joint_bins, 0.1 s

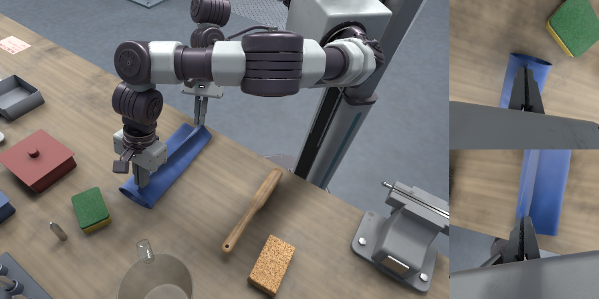R joints 114 0 -109 104 -38 -1 128, 463 187 57, 18 51 -84, 94 -33 -1, 4. L joints 118 32 -129 73 -74 16 -3, 619 363 55, 13 17 -98, 77 -63 0, 3. Torso joints 654. Camera 520 774 652, -15 -63 -76, -98 17 5

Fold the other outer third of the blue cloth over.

124 129 126 127 130 125 124 15 123 126 128 125 131 126 129 0 128
